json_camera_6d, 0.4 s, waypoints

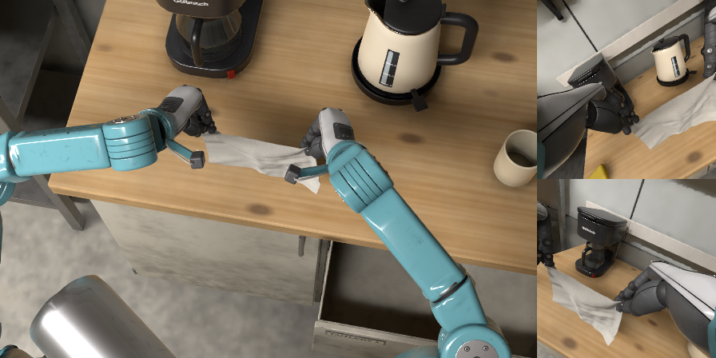R 69 -56 1317, -33 22 92, 18 -94 29, 0, tips 14 39 125, 24 46 124, 3 46 125. L -107 -84 1333, 28 33 90, -18 94 -29, 0, tips 15 -51 122, 27 -48 125, 5 -38 119. Camera 2344, -2 -38 -92
{"right": {"position": [0.069, -0.056, 1.317], "rotation": [-0.928, -0.259, -0.270, 0.178, -0.940, 0.291], "gripper": 0.000, "thumb": [0.014, 0.039, 0.125], "index": [0.024, 0.046, 0.124], "middle": [0.003, 0.046, 0.125]}, "left": {"position": [-0.107, -0.084, 1.333], "rotation": [0.944, 0.079, -0.319, -0.176, 0.941, -0.290], "gripper": 0.000, "thumb": [0.015, -0.051, 0.122], "index": [0.027, -0.048, 0.125], "middle": [0.005, -0.038, 0.119]}}

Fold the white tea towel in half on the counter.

{"right": {"position": [0.074, -0.011, 1.314], "rotation": [-0.926, -0.264, -0.271, 0.178, -0.936, 0.302], "gripper": 0.000, "thumb": [0.017, 0.062, 0.116], "index": [0.021, 0.039, 0.121], "middle": [0.005, 0.038, 0.120]}, "left": {"position": [-0.102, -0.039, 1.330], "rotation": [0.945, 0.074, -0.318, -0.176, 0.935, -0.307], "gripper": 0.000, "thumb": [0.018, -0.070, 0.112], "index": [0.019, -0.036, 0.120], "middle": [0.005, -0.036, 0.118]}}
